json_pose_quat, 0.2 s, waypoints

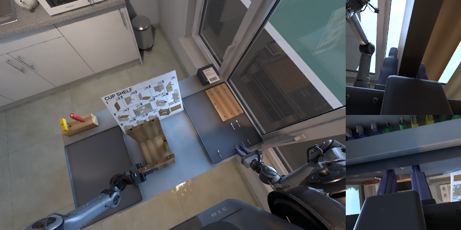R 139 -438 26, 76 0 -65, 0 100 0, 26. L 248 59 126, 0 -100 2, 100 0 0, 20. Base. Camera 209 -21 959, 30 -13 -94, -40 -92 0
{"right": {"position": [0.139, -0.438, 0.026], "rotation": [0.420, 0.000, 0.907, 0.001], "gripper": 0.026}, "left": {"position": [0.248, 0.059, 0.126], "rotation": [0.504, 0.496, 0.496, -0.505], "gripper": 0.020}, "base": [0.000, 0.000, 0.000]}

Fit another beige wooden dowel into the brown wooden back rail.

{"right": {"position": [0.140, -0.439, 0.024]}, "left": {"position": [0.248, 0.059, 0.127], "rotation": [0.502, 0.496, 0.497, -0.505], "gripper": 0.000}}
